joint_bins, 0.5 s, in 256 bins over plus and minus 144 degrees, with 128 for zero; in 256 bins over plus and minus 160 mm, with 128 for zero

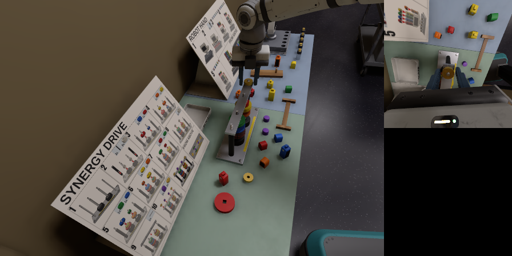R joints 43 45 70 0 65 51, 547 -447 152, 0 0 -100, -100 7 0, 37. Torso joints 471. Camera 621 206 638, 15 -66 -73, -99 -9 -12

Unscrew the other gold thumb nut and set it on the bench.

128 128 128 128 128 181 86 128
